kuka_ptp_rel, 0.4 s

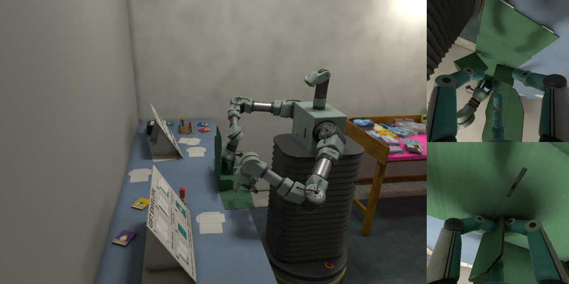R joints 94 25 -113 108 -136 82 164, 514 -98 3, 30 -2 -95, 13 99 2, 0, tips 0 -13 130, 3 2 131, -7 2 131. L joints 50 50 -34 101 -116 109 59, 481 219 110, 3 -64 -77, 61 63 -49, 55, tips 0 37 142, 30 -17 142, -30 -17 141. Torso joints 256. Base. Camera 789 1516 896, -12 -91 -40, -99 13 0

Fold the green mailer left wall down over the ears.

R: PTP_REL {A1 -0.02, A2 -0.01, A3 0.01, A4 -0.08, A5 0.04, A6 -0.03, A7 -0.06}
R: GRIP(1.7)
L: PTP_REL {A1 -10.05, A2 5.10, A3 2.62, A4 7.22, A5 -4.74, A6 0.10, A7 25.60}
L: GRIP(52.1)
L: SET_thumb({thumb_x 0.0, thumb_y -6.3, thumb_z -2.2})
L: SET_index({index_x -6.2, index_y 4.1, index_z -2.1})
L: SET_middle({middle_x 6.7, middle_y 3.6, middle_z -1.9})
